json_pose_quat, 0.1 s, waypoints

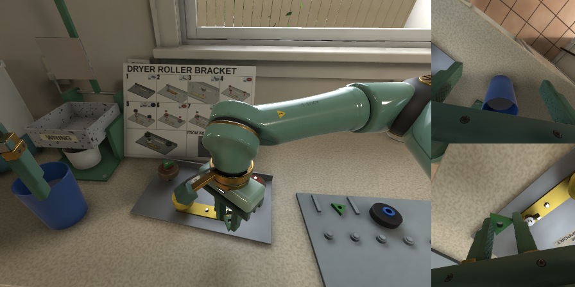R 390 -125 971, 0 0 -100, 88 48 0, 27. L 417 201 1125, 0 0 -100, 0 100 0, 110. Base. Head -18 36. Camera 172 -27 1333, 77 -25 -59, -31 -95 0
{"right": {"position": [0.390, -0.125, 0.971], "rotation": [0.000, -0.511, -0.859, 0.001], "gripper": 0.027}, "left": {"position": [0.417, 0.201, 1.125], "rotation": [0.000, 0.000, -1.000, 0.000], "gripper": 0.110}, "base": [0.000, 0.000, 0.000], "head": [-0.315, 0.629]}

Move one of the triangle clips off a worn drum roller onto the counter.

{"right": {"position": [0.370, -0.103, 0.961], "rotation": [0.000, -0.512, -0.859, 0.002], "gripper": 0.000}, "head": [-0.316, 0.637]}
